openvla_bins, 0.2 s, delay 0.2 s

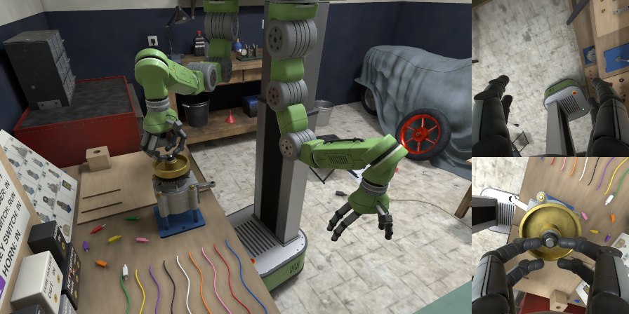R -204 -3 799, 1 85 52, -67 39 -63, 21, tips 18 -19 131, 18 18 130, -18 18 130, -18 -18 130. L 344 208 756, 1 85 52, -100 2 -2, 126, tips 18 74 147, 18 -74 147, -18 -74 147, -18 74 147. Base. Camera 645, -1 -85 -52

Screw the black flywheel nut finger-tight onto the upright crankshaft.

126 130 125 128 75 95 41 128 128 128 128 128 128 128 128 128 128 128 128 128 128 128 128 128 128 255 128 128 128 128 128 128 128 128 128 128 128 128 128 128 128
